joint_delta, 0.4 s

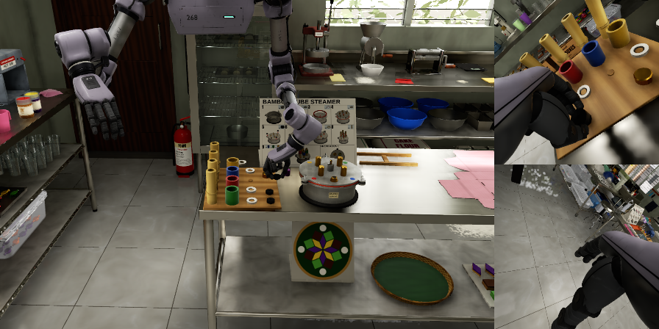R joints 11 30 122 48 -92 -12, 481 -310 413, 0 0 -100, 82 57 0, 96, tips 15 -12 123, 26 105 124, 5 106 125, -16 106 122, -40 102 103. L joints -27 9 105 45 -84 -103, 171 220 84, 0 0 -100, 16 99 0, 23, tips 14 -29 124, 22 -67 125, 5 -66 125, -12 -43 56, -28 -40 51. Torso joints 706. Base. Camera 1581 -103 806, -90 13 -43, 14 99 0

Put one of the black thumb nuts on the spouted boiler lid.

Rt500500500i500500500r500500500 L422550612537606692485t501491498i500505499m500503499r500500500l500500500 B500500500
